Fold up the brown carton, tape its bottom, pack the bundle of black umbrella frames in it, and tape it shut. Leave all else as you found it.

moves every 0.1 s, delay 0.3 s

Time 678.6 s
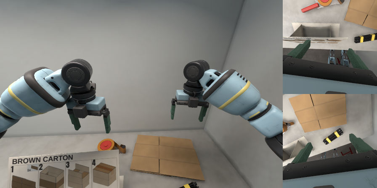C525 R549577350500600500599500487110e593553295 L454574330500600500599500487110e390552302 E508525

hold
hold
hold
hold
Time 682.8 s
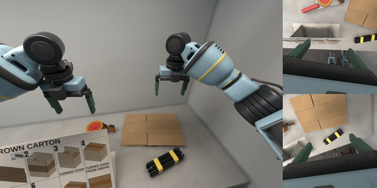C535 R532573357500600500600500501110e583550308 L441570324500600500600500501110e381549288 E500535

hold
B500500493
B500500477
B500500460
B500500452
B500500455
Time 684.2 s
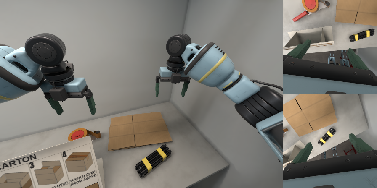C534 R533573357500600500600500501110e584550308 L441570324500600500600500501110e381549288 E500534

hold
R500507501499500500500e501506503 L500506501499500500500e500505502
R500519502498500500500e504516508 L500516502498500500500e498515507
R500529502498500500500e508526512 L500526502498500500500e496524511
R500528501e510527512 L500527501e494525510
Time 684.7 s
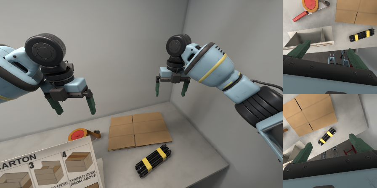C534 R533573357500600500600500501110e584550308 L441570324500600500600500501110e381549288 E500534

R500522499e510522510 L500523499e494522508
R500517498e509518509 L500518498e496519507
R500514499e507517508 L500516499e497518507
R500511500501500500500e506516507 L500513500501500500500e497517507
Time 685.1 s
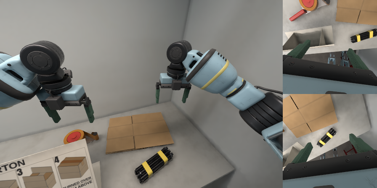C534 R533578349500600497600500501110e586553303 L441574316500600497600500501110e380551283 E500534

R500508499501500500500e504515507 L500509499e498516507
R500501499501500500500 L500502498502500500500
R500496499501500500500
L500498500
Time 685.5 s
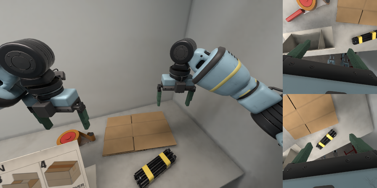C534 R533574340500600499600500501110e590550299 L441571308500600499600500501110e378548278 E500534

R500504500
hold
hold
R497510494500506500500e506501499
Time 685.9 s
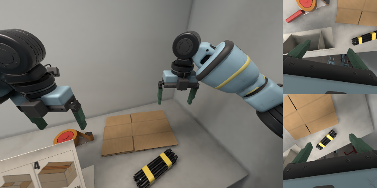C534 R533570338500600500600500501110e590548298 L441567305500600501600500501110e378546278 E500534

R493523487500512500500e511500497
R492529483500515500500e513499495
R491527482500516500500e511495495
R491530482500516500500e509495496
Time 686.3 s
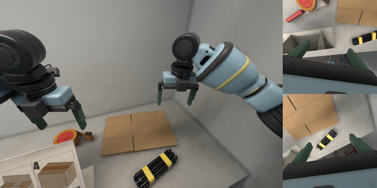C534 R532571337500600500600500497110e591547298 L441567305500600500600500501110e378546277 E500534

R492530482500516501500e507498497
R491528482500516501500
R491528482499516500500
R491528481499516500500
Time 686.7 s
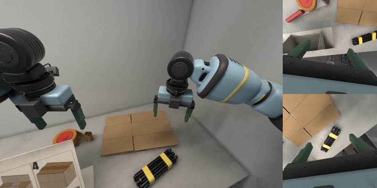C534 R528584329501600500596499474110e596545296 L441566305500600500600500501110e378546277 E500534

R490529481500516500500
R491529482500515500500
R491528483500515501500
R491528484500516500500e497513500
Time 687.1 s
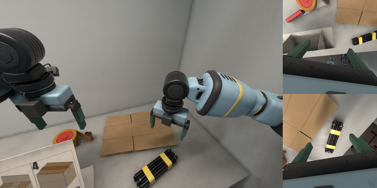C534 R524597321500600500587500451110e597550296 L441566305500600500600500501110e378546277 E500534

R491529484500516500500
R491528483500516500500
R492528482500515500500e495524498 L500501500
R494518488500510500500
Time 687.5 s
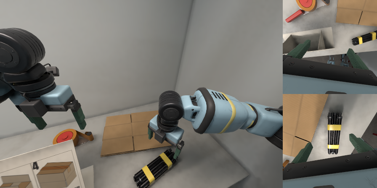C534 R520609313500600500572500431110e595557296 L441566305500600500600500501110e378546277 E500534

R497507495
hold
hold
R501512500500500500495
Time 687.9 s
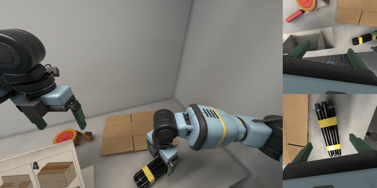C534 R517620306500600500556500417110e593565295 L441567305500600500600500501110e378546277 E500534

R501525500500500500490
R501529500
R501528500500500501495
R501529500
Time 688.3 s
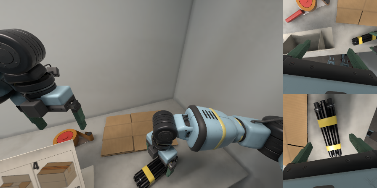C534 R517623306500600500556500417109e593566295 L441567305500600500600500501110e378546277 E500534

R501527500
R500517499
hold
hold
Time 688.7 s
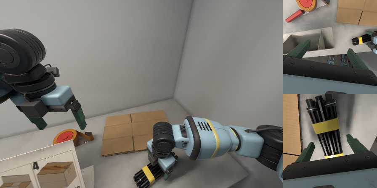C534 R517635306500600500556500417095e593573293 L441567305500600500600500501110e378546277 E500534

hold
R500500501500500500460
R500500501500500500460
R500500500500500500460
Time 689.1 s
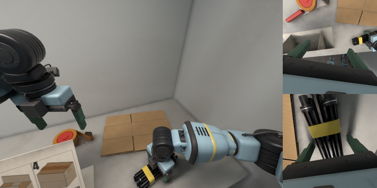C534 R517640306500600500556500417095e593576292 L441567305500600500600500501110e378546277 E500534

R500500500500500500460
R500500500500500500460
R500500500500500500490
R500500500500500500490
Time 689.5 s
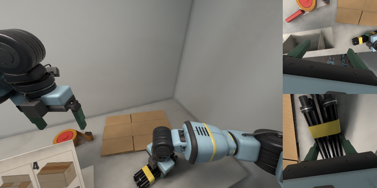C534 R517640306500600500556500417061e593576292 L441567305500600500600500501110e378546277 E500534

R500500500500500500490
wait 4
R499487499500497500500e500490504
R497476498500494500500
R493478496500491500500
R491488494500487500500
R489495494500484500500
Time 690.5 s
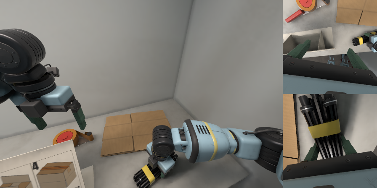C534 R517636306500600500559500419061e593574293 L441567305500600500600500501110e378546277 E500534

R488498494500484500500
R489499493500484500500
R489499493500483500500
R489499493500483500500
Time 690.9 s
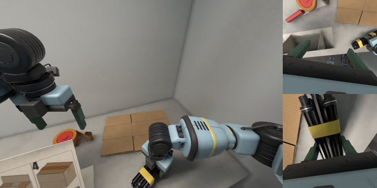C534 R513632303500600500574500433061e590571295 L441566305500600500600500501110e378546277 E500534

R489499494500484500500e489495504
R488498494500484500500
R488498494500484500500
R489498493500483500500
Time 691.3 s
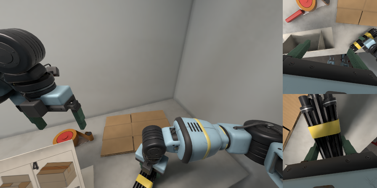C534 R508632300500600500589500454061e586571296 L441566305500600500600500501110e378546277 E500534

R489497494500483500500
R489498493500484500500
R489499493500484500500
R489498493500483500500
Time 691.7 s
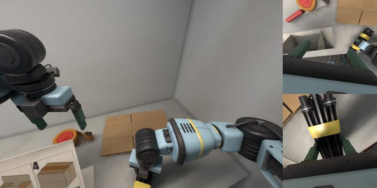C534 R503632298500600500598500478061e580569298 L441567305500600500600500501110e378546277 E500534

R489497494500484500500e489495503
R489498494500484500500
R488498494500484500500
R487499493500485500500
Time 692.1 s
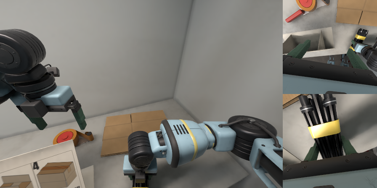C534 R498631295500600500600500504061e575569299 L441567305500600500600500501110e378546277 E500534

R485500492500486500500
R478502490500489501500
R472505489500494501500e472503500
R474509490500497500500
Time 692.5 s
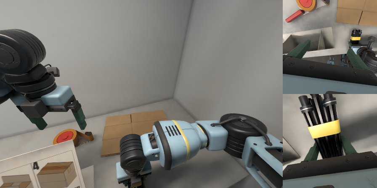C534 R493631292500600500596500528061e570568300 L441567305500600500600500501110e378546277 E500534

R480512492
R490514495
R497514498
R500508500
